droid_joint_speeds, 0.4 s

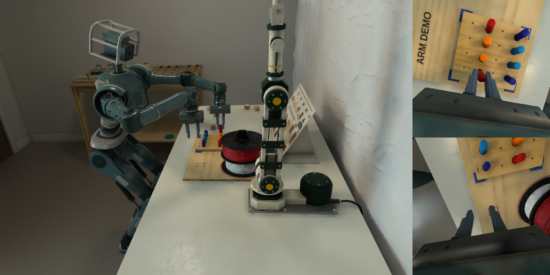R joints 92 56 -83 105 -88 98 -42, 451 -271 135, 1 -1 -100, 100 1 1, 36. L joints 86 3 -84 54 -84 76 -41, 568 -63 84, 0 -34 -94, -100 0 -1, 16. Torso joints 297. Base. Camera 692 -1630 786, -12 89 -44, 99 10 -6

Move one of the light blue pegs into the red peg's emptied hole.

[-0.06, -0.54, -0.02, -0.22, -0.07, -0.05, 0.32, 0.67, 0.08, 0.50, 0.07, 0.55, 0.06, 0.13, 0.07, 1.00, 0.000, 0.000, 0.000, 0.000]
